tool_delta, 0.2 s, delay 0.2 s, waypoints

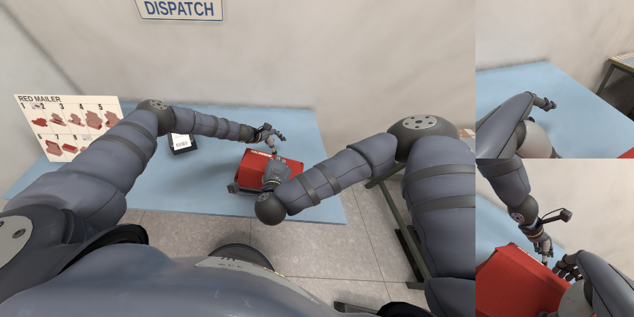R 117 502 283, 13 92 37, 30 -39 87, 66, tips 15 7 124, 21 87 125, 4 87 125, -12 88 122, -28 90 109. L 196 576 470, 65 70 -29, -42 0 -91, 96, tips 14 12 123, 24 -101 126, 6 -106 126, -10 -41 66, -21 -39 59. Base. Camera 1438, 0 82 57, 100 0 0

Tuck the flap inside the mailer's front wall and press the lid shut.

R499512501514500500486t500506501i500500500m500500500r500500500l500500500 L501501501500500500500t502509497i500496498m500500500r500500500l500500500 B500500500
